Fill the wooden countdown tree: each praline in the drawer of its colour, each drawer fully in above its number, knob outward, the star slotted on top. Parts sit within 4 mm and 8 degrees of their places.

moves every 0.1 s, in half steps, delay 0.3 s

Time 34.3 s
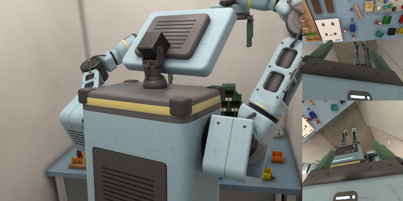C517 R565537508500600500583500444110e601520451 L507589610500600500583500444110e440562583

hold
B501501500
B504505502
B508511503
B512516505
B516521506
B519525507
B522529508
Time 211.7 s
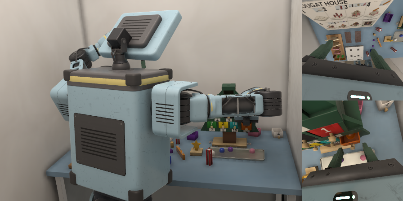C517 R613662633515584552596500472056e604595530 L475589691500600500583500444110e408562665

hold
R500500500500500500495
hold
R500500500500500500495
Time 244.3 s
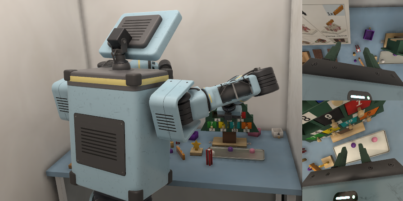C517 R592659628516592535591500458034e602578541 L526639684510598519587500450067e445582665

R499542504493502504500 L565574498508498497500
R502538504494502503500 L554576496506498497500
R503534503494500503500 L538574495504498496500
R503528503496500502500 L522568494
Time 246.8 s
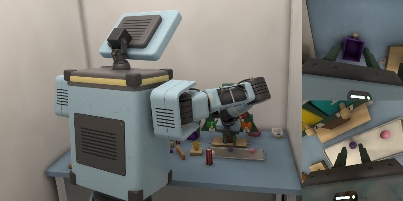C517 R592678630512596524589500454034e599588550 L550685682514595528588501453067e471608647

L501500499500500500495
L500500500500500500495
L500500500500500500495
L500500500500500500495
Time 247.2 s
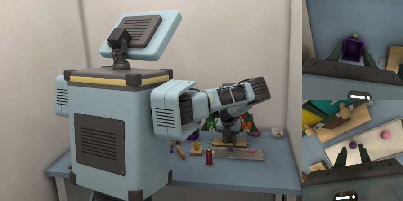C517 R592678630512596524589500454034e599588550 L550685682514595528588501453054e472608647

hold
L500500500500500500495
L500500500500500500495
L500500500500500500504
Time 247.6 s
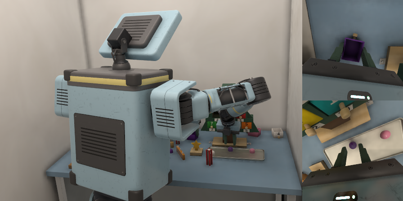C517 R592678630512596524589500454034e599588550 L550685682514595528588501453049e472608647

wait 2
L500482500
L499464501
L496450504
L496444502
L494432503
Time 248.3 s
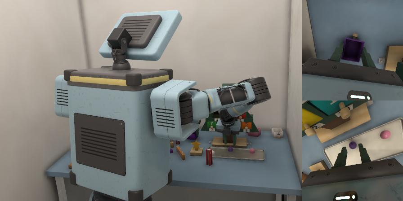C517 R592678630512596524589500454034e599588550 L550681683514595528588501453049e471606649

L494424500499498501500
L488426483499492501500
L482434464500486500500
L474456443500476500500
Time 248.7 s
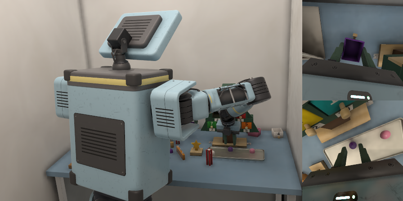C517 R592678630512596524589500454034e599588550 L549667683514595528588501453049e467598653

L468480426499468501500
L462492415499464501500
L461492416500464500500
L464494413500464500500
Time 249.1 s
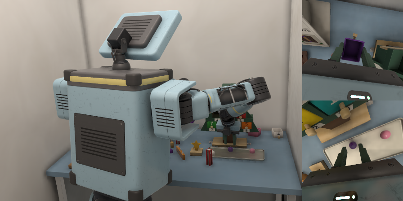C517 R592678630512596524589500454034e599588550 L543657671509595529595501468049e463590657

L466498413499464501500
L476500417499462501500
L485504425500462500500
L494510434500464500500
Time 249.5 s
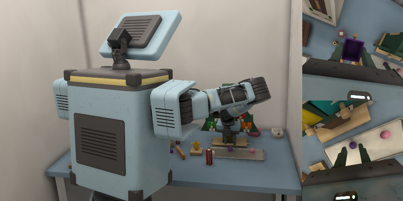C517 R592678630512596524589500454034e599588550 L535656653501595531600500494049e462588657

L497512439499464501500
L501512441499464501500
L504510440500464500500
L502510439500464500500
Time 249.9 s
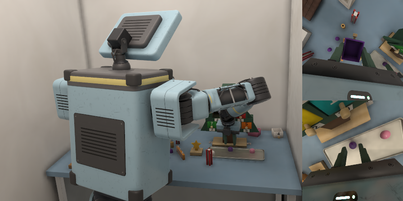C517 R592678630512596524589500454034e599588550 L533657638492595530598501522049e468590653

L501510441500466500500
L500510442500466500500
L500508442500464500500
L500510439500464500500
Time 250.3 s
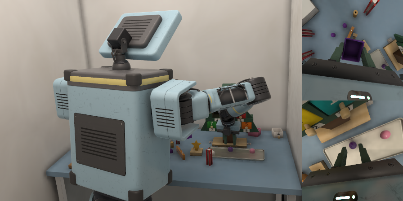C517 R592678630512596524589500454034e599588550 L533660625485595527588501547049e475593647

L501510438500464500500
L501514441500464500500
L501520443500466500500
L502540455500470500500
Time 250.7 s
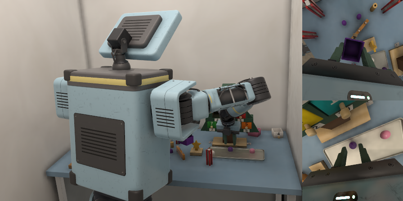C517 R592678630512596524589500454034e599588550 L533662612478595522572501569049e481597641

L502556466500476500500
L504560476499480499500
L502552480500484497500
L502544486501488499500
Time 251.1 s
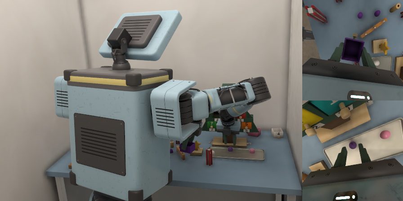C517 R592678630512596524589500454034e599588550 L533670602473595517555501584049e484603634

L501534490500492500500
L500528494
L500526497
L501522499
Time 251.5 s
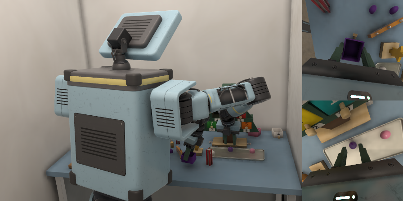C517 R592678630512596524589500454034e599588550 L534679599472595514546500589049e485609631

L501520499500498500500
L500512500
hold
hold
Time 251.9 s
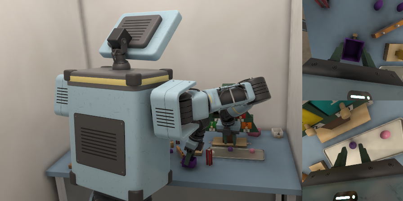C517 R592678630512596524589500454034e599588550 L534684599472595514546501589049e485612629

R501508501 L500500500500500500514
R501518501499500501500 L500500500500500500513
R500522503
R500522503
R500522503
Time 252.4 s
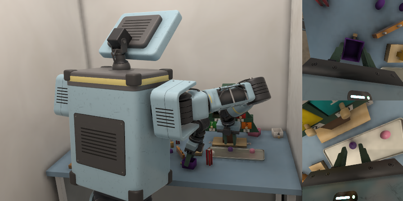C517 R592680630512596524589500454034e598589551 L534685599472595513545501589062e485612629

R501522501
R501520501e493506510
R501518501
R500508503
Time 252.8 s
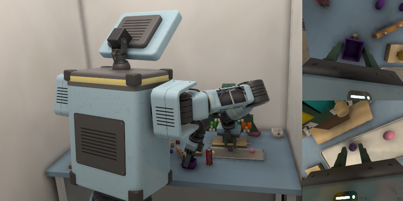C517 R592684630511597523589500454034e598592553 L534685599472595513545501589062e485612629

hold
hold
hold
R500500500499500499497
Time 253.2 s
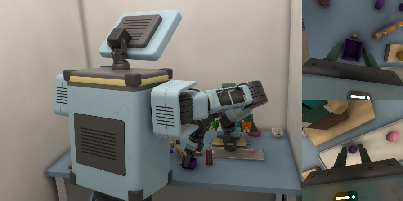C517 R592688631511597523589500455034e597593554 L534685599472595513545501589062e485612629

hold
hold
hold
hold
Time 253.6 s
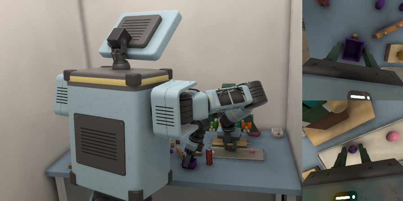C517 R592687631512597523589500454034e597593554 L534685599472595513545501589062e485612629

R500500500501500501497
hold
R500500500500500500497
hold
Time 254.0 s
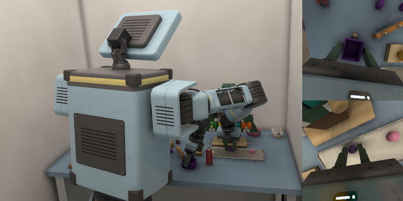C517 R592687631512597523589500454028e597593554 L534685599472595513545501589062e485612629

R500500500500500500497
hold
hold
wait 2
R500490497 L497484500
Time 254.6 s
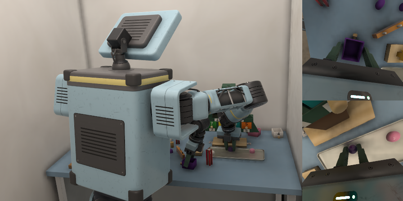C517 R592687631512597523589500455026e597593554 L534685599472595513545501589062e485612629

R500480497 L497466500
R500474497 L496448502
R497476497 L493438502
R499476499 L490426505
R499476499 L485420508
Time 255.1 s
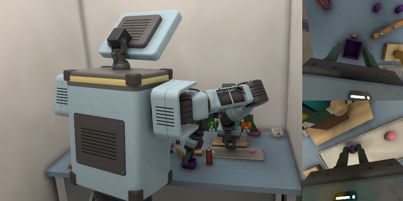C517 R592684630512597523589500454026e597591552 L533678599472595513545501589062e485609631

R498476496 L467432524
R497474497 L446448540e461450559
R494474497 L431464556
R491474497 L423474564
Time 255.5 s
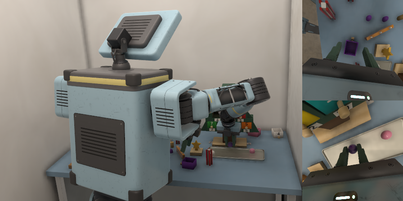C517 R592679629512597523589500454026e598588551 L529663601473595514545500589062e482600638

R484476493 L421480566
R476480488 L423480562
R461486483 L427482560
R451490482 L427482563e418476546
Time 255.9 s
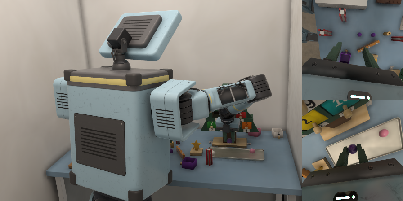C517 R590673629512597523589500454026e599585549 L514656614473595514545500589062e468593653

R441488478 L427484566
R436484472e497480503 L427484566
R431482471 L428482564
R426482468 L428480564
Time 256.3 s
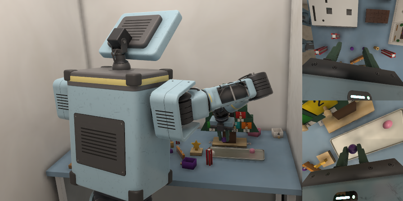C517 R580671625512597523589500454026e599582548 L498652628473595513545500589062e450589663

R423486468 L428480564
R424488467 L428480562
R427498458 L438482551
R428508448 L449484543
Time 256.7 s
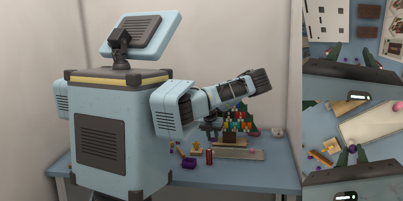C517 R564667618512597523589500454026e598579550 L482648642473595513545500589062e429586669

R430516443 L460488534
R432518444e485514527 L468492528
R436518448 L482498516
R445516456
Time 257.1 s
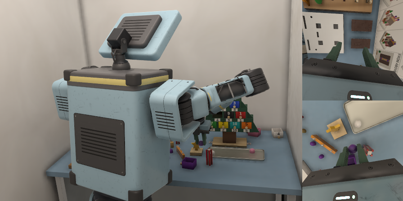C517 R548668608512597523589500454026e597581553 L471645652472595513545501589062e414584670

R459526467 L500500500
R474534481
R487534493
R496528499
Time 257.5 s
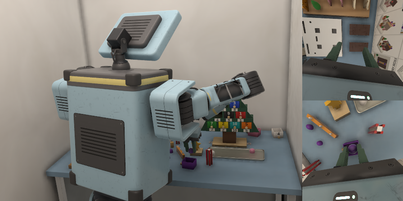C517 R536672599512597523589500454026e594585559 L468644654472595513545501589062e411584669

R500516500
hold
hold
hold
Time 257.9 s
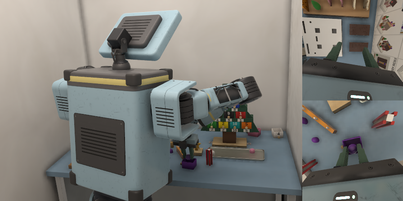C517 R535678598512597523589500454026e593590561 L468644654472595513545501589062e411583669

R503506506
R505514510499498499500
R503518508
R500518506
R500520503
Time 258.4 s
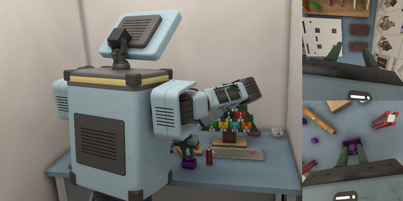C517 R535679599512597523589500455026e593591561 L469644654472595514545501589062e411583669

R501520499
R501520499
R500516500
R500510500
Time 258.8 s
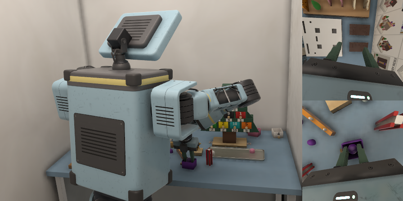C517 R535684599512597522589499455026e592594562 L469644654472595513545501589062e411583669

hold
R500500500
hold
R500500500501500501504
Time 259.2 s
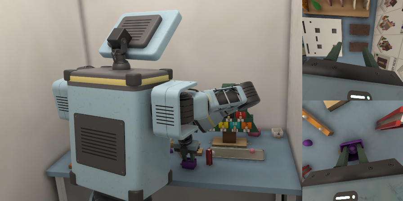C517 R536686599512597522589499455026e592595562 L469644654472595513545501589062e411583669

hold
hold
hold
hold
hold
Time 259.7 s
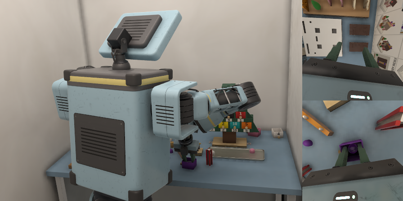C517 R536686599511597523589500455030e592595561 L469644654472595513545501589062e411583669

R500486500
R499470499
R500462500
R501464499499502499500
R500470500500504497500e499476504
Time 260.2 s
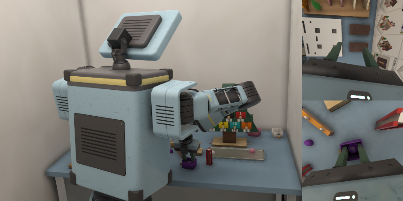C517 R535683599511597523589500455030e593593561 L469644654472595513545501589062e411583669

R499478501501510499500
R497488500501516499500
R497496500501522499500
R496500502503528500500
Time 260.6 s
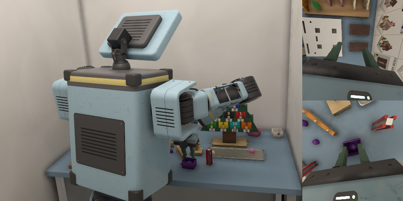C517 R535676599513596523588499452030e593589561 L469644654472595513545501589062e411583669

R494500503504532498532
R494500503503534497500
R493500502503534497500
R494500503503536497500
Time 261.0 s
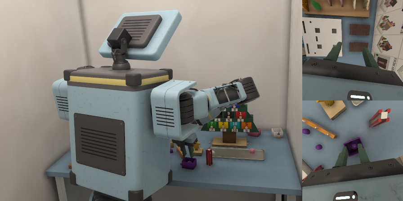C517 R535676600518596522577500436034e591591564 L469644654472595513545501589062e411583669

R494500503503536497500
R494500503503536497500
R496502502501536496500
R493502502501536496500
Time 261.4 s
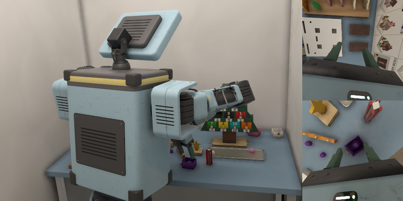C517 R533676600526595518557500418062e587595568 L469644654472595513545501589062e411583669

R494502500501536496500e481510520
R494500500501534496500
R496500502501534496500
R493500502501536496500
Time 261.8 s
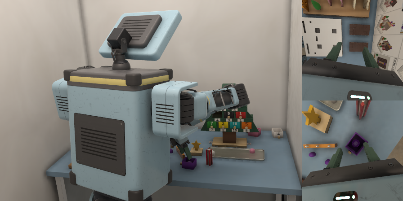C517 R532676600532594511533500406062e584599572 L469644654472595513545501589062e411583669

R494500503501536496500
R493500502501534496500
R496502502501534496500
R494500503500536497500
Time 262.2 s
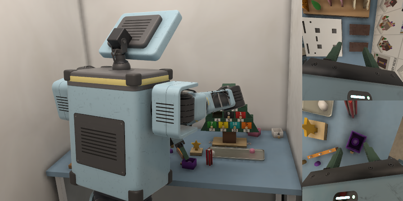C517 R531676601537593502506500400062e580601575 L469644654472595514545501589062e411583669

R496500502498536496500
R496500502498534496500e485498513
R494500503500532497500e485484516
R494500503500528497500
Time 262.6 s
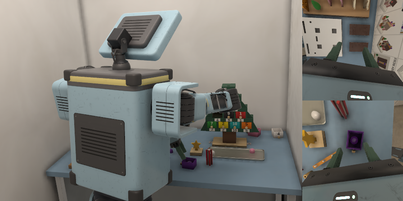C517 R530676601539592492480500402062e577605577 L469644654472595514545501589062e411583669

R496504502500524497500
R500514500499516499500
R504524498499510499500
R505534494
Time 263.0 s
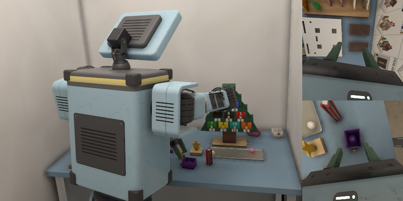C517 R529676602538591483459500409062e574603580 L468644654472595513545501589062e411583669

R507538493
R507534496
R506524500
R504514501
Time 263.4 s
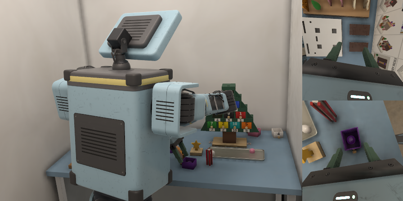C517 R530683601538590481455500411062e574608579 L469644654472595513545501589062e411583669

hold
hold
hold
R500500500501500501495
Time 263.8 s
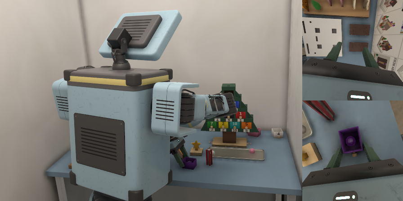C517 R531686601538590481455500411062e574609578 L469644654472595514545501589062e411583669

hold
R500500500500500500495
hold
R500500500500500500495
hold
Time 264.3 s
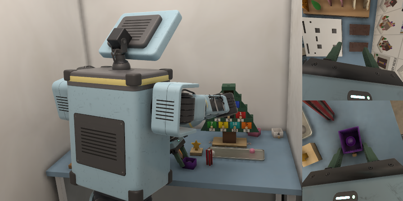C517 R531686601538591481455500411052e574609578 L469644654472595513545501589062e411583669

R500500500500500500495
hold
R500500500500500500495
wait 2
R501484499500498500500
R501468499500496500500
R503456500500496500500
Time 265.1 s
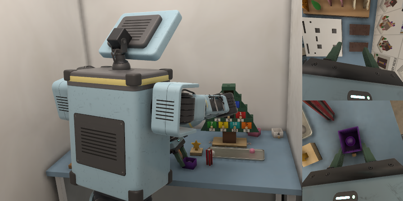C517 R531686601538591481455500411049e574609578 L469644654472595513545501589062e411583669

R504450498500494500500
R506440500500492500500
R507434498499490499500e509438505
R511432502499484499500e507420507
